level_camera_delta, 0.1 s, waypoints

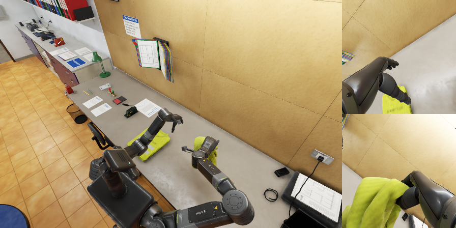R 192 899 684, 31 82 47, 46 -57 69, 10, tips 16 26 125, 22 52 126, 2 50 127, -13 48 122, -28 87 110. L -7 979 920, 0 100 0, -62 0 -78, 96, tips 15 12 123, 21 -106 124, 4 -106 125, -13 -107 122, -28 -104 102. Base. Camera 1359, -4 68 74, 100 6 0

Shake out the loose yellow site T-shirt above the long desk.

R496395501500500500490t504544480i497474487m504486492r500499499l501501499 L496498498500500500500 B500500500
